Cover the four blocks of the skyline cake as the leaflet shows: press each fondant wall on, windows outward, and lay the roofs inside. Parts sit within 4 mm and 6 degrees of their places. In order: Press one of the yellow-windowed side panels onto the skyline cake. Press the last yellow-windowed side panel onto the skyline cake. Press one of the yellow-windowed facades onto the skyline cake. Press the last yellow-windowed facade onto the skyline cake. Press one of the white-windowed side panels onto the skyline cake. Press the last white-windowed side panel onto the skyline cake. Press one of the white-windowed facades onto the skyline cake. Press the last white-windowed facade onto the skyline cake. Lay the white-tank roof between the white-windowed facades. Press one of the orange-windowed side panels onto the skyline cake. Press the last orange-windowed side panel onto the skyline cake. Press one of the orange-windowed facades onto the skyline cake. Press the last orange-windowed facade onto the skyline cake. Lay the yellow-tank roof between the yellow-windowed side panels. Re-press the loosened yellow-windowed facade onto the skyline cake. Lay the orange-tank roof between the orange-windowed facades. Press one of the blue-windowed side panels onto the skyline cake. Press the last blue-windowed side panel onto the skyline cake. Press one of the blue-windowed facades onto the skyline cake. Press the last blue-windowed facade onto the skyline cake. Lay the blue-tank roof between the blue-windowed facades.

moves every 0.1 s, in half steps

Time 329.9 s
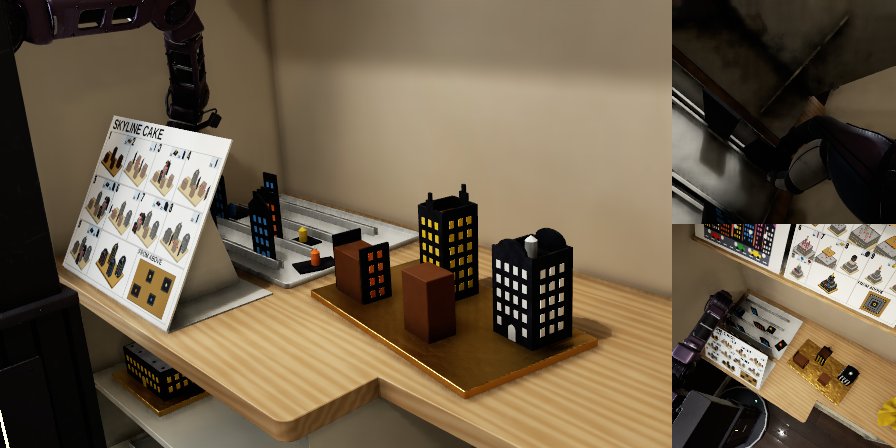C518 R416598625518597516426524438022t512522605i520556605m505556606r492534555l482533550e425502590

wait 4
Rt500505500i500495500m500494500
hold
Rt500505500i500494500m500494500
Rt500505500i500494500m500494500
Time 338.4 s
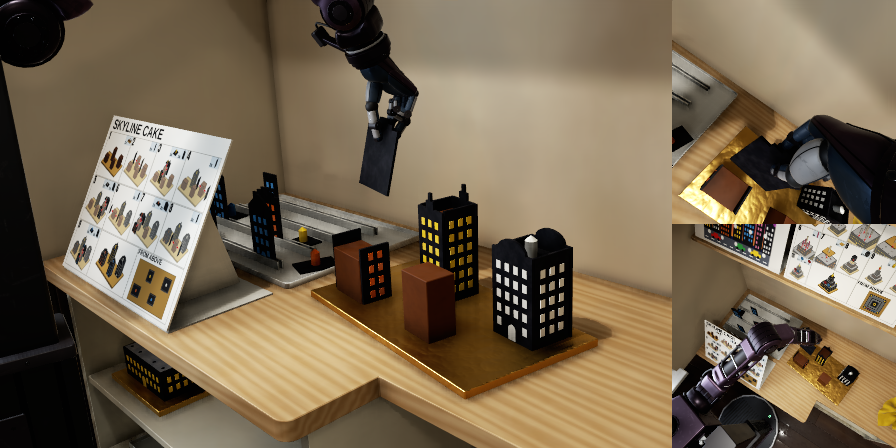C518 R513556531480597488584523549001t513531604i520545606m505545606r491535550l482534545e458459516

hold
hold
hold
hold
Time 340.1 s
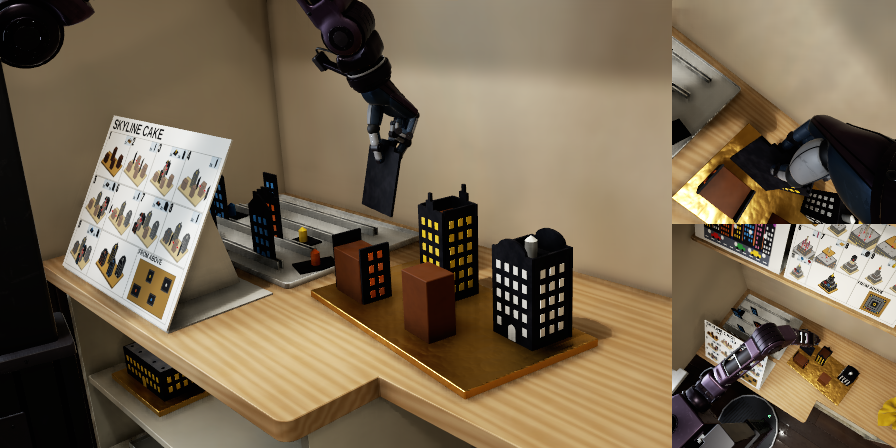C518 R513566533483597484583523551001t513531604i520545606m505545606r491535550l482534545e462465516

R498596504
R497598503
R498590504
R498576504
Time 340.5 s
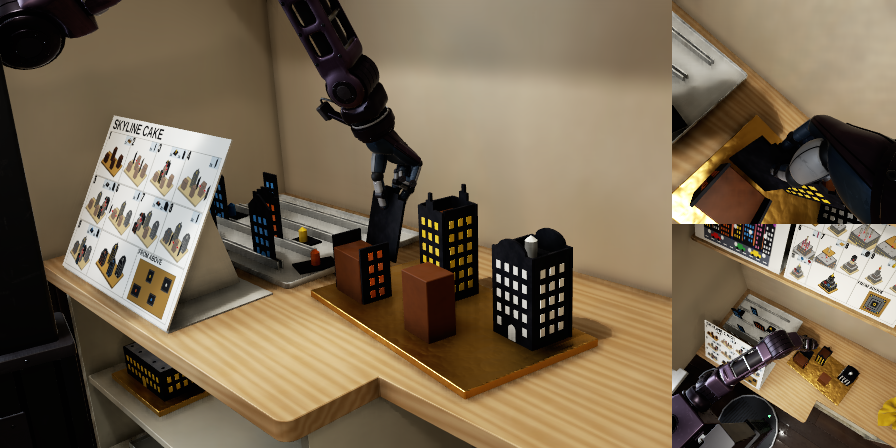C518 R513583533483597483582523552001t513531604i520545606m505545606r491535550l482534545e470479514

R497558503
R495542502
R496524500
hold
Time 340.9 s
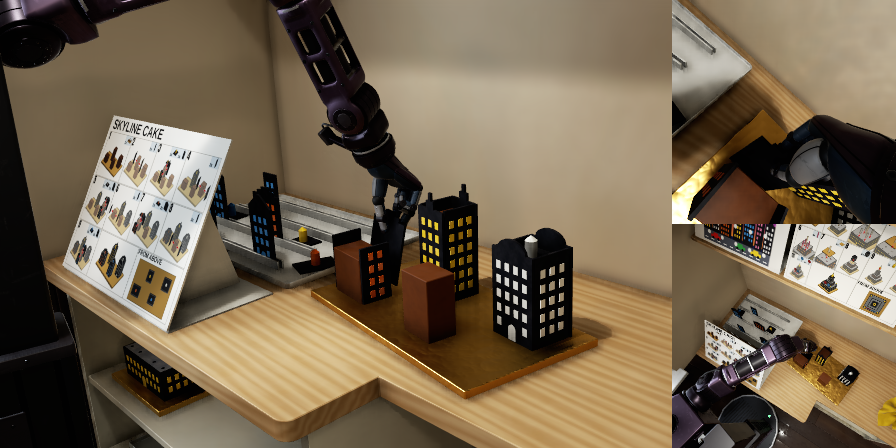C518 R513592533484597483582523552001t513531604i520545606m505545606r491535550l482534545e472487512

hold
hold
hold
hold
hold
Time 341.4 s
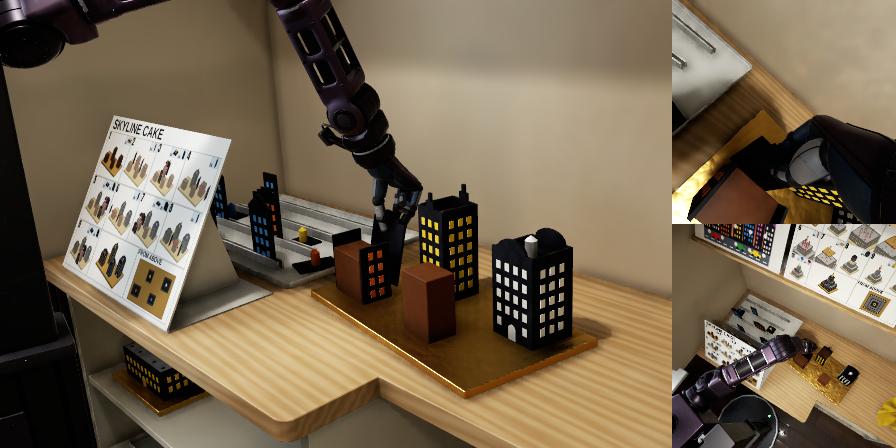C518 R513592534484597483582523552001t513531604i520545606m505545606r491535550l482534545e472487512

R493494497
R485492493
R481492489
R479496488
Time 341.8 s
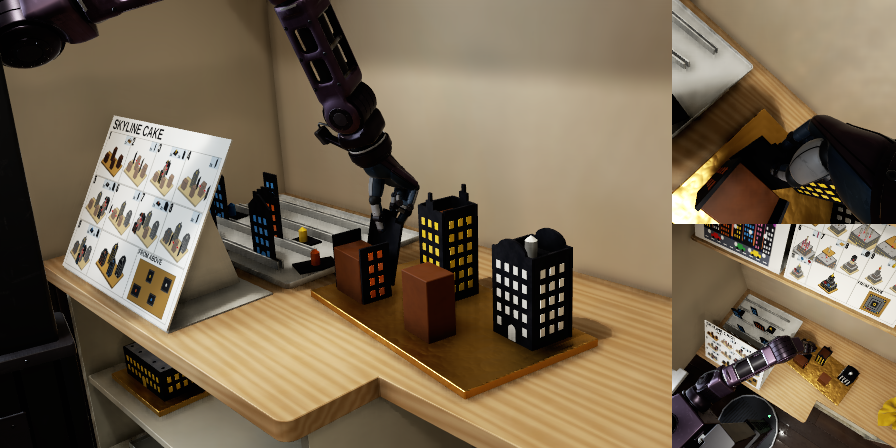C518 R511592532484597483582523552001t513531604i520545606m505545606r491535550l482534545e472486510

R481500489
R484504491
R489508495
R492510499
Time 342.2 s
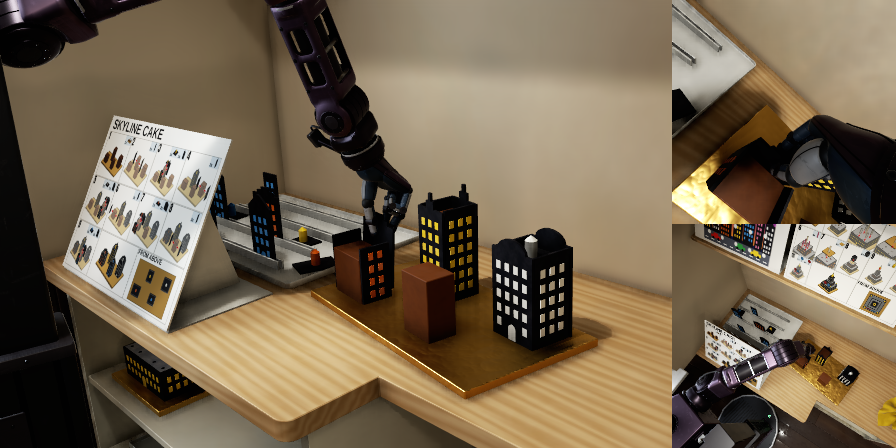C518 R509592531484597483582523552001t513531604i520545605m505545606r491535550l482534545e472486507

R496510500
R497508501
hold
hold
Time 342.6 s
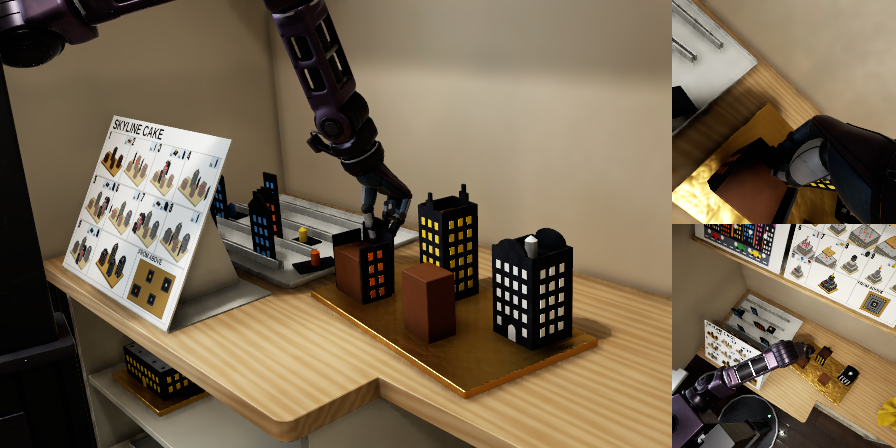C518 R509594530484597483582523552001t513531604i520545605m505545605r491535550l482534545e473487506

hold
hold
R497500501
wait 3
R497494501
R497492501
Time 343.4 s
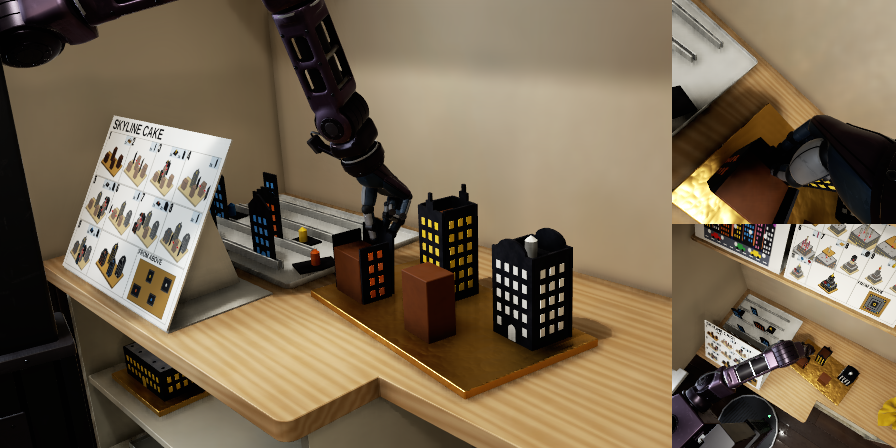C518 R509594531484597483582523552001t513531604i520545605m505545605r491535550l482534545e473488507

R497492501
hold
R496502500
R496508500
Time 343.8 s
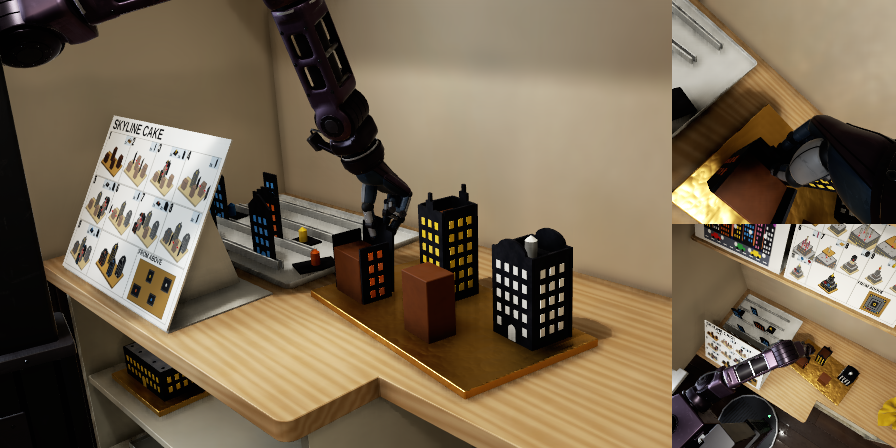C518 R509594531484597483582523552001t513531604i520545605m505545605r491535550l482534545e473487507

R495510502
R497506503
R497502501
hold
